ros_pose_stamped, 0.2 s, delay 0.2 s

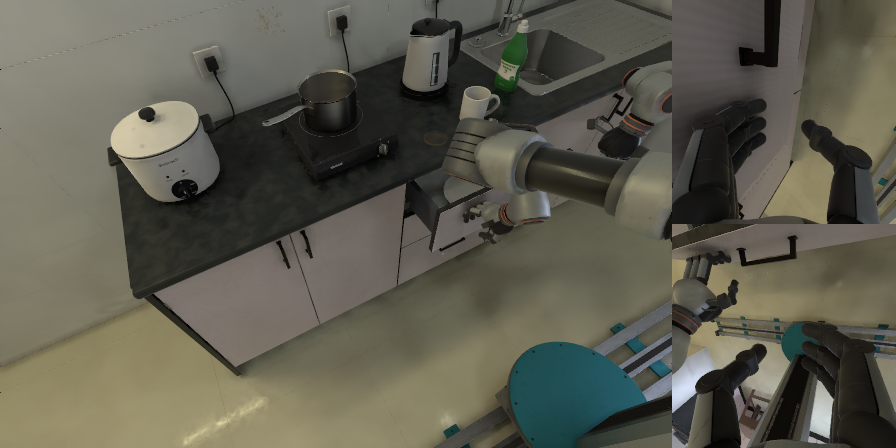R 420 -102 888, 0 37 -93, 0 -93 -37, 40, tips 0 -30 145, 23 28 147, 0 28 147, -23 29 147. L 519 117 726, 49 0 -87, -87 0 -49, 40, tips 0 30 145, 23 -28 146, 0 -29 147, -23 -28 147. Base. Camera 98 714 1605, 58 -20 -79, -44 -89 -9
right_pose: {position: {x: 0.4200, y: -0.1021, z: 0.8881}, orientation: {x: -0.982, y: 0.001, z: 0.000, w: 0.190}}
right_gripper: {position: 0.0402}
right_thumb: {thumb_x: 0.0000, thumb_y: -0.0298, thumb_z: 0.1446}
right_index: {index_x: 0.0230, index_y: 0.0283, index_z: 0.1465}
right_middle: {middle_x: 0.0000, middle_y: 0.0281, middle_z: 0.1467}
right_ring: {ring_x: -0.0230, ring_y: 0.0287, ring_z: 0.1465}
left_pose: {position: {x: 0.5188, y: 0.1172, z: 0.7256}, orientation: {x: -0.683, y: 0.684, z: -0.181, w: 0.179}}
left_gripper: {position: 0.0405}
left_thumb: {thumb_x: 0.0000, thumb_y: 0.0297, thumb_z: 0.1448}
left_index: {index_x: 0.0230, index_y: -0.0283, index_z: 0.1464}
left_middle: {middle_x: 0.0000, middle_y: -0.0285, middle_z: 0.1466}
left_ring: {ring_x: -0.0230, ring_y: -0.0284, ring_z: 0.1468}
base: {forward: 0.0000, left: 0.0000, turn_left: 0.000}

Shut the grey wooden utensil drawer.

right_pose: {position: {x: 0.4202, y: -0.1022, z: 0.8880}, orientation: {x: -0.982, y: 0.001, z: 0.000, w: 0.190}}
right_gripper: {position: 0.0399}
right_thumb: {thumb_x: 0.0000, thumb_y: -0.0297, thumb_z: 0.1447}
right_index: {index_x: 0.0230, index_y: 0.0282, index_z: 0.1465}
right_middle: {middle_x: 0.0000, middle_y: 0.0284, middle_z: 0.1467}
right_ring: {ring_x: -0.0230, ring_y: 0.0281, ring_z: 0.1465}
left_pose: {position: {x: 0.5621, y: 0.1168, z: 0.7254}, orientation: {x: -0.679, y: 0.679, z: -0.200, w: 0.194}}
left_gripper: {position: 0.0431}
left_thumb: {thumb_x: 0.0000, thumb_y: 0.0301, thumb_z: 0.1449}
left_index: {index_x: 0.0230, index_y: -0.0314, index_z: 0.1464}
left_middle: {middle_x: 0.0000, middle_y: -0.0310, middle_z: 0.1468}
left_ring: {ring_x: -0.0230, ring_y: -0.0289, ring_z: 0.1464}
